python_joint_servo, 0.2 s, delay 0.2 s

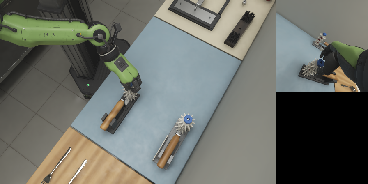R joints -37 54 118 -56 71, 323 -418 153, 2 -11 -99, 87 -49 7, 39, tips 15 20 124, 23 74 125, 6 74 125, -10 40 66. Torso joints 944. Base. Camera 438 -731 916, -9 35 -93, 98 22 -1
arm.servo_j([-0.651, 0.949, 2.061, -0.976, 1.245])
arm.gripper.move(0.039)
arm.move_thumb(0.015, 0.020, 0.124)
arm.move_index(0.023, 0.074, 0.125)
arm.move_middle(0.006, 0.074, 0.125)
arm.move_ring(-0.010, 0.040, 0.066)
torso.move(0.944)
base.move(0.000, 0.000, 0.000)

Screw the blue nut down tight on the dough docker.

arm.servo_j([-0.846, 1.231, 1.942, -0.371, 0.863])
arm.gripper.move(0.029)
arm.move_thumb(0.015, 0.025, 0.124)
arm.move_index(0.023, 0.070, 0.125)
arm.move_middle(0.006, 0.069, 0.125)
arm.move_ring(-0.010, 0.040, 0.065)
